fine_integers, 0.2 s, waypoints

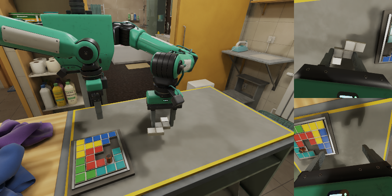R 521 31 124, 1 0 -100, -100 -4 -1, 110. L 655 240 96, 0 1 -100, -24 -97 0, 54. Camera 1032 50 427, -83 29 -48, 33 95 1
52141,3123,12389,-22614,21729,-47,10988,65498,23990,9573,-31142,3727,28,5432

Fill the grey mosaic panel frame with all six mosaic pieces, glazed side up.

45537,2790,12300,-22660,21771,17,10988,65216,17757,9361,-31364,2361,-31,4399
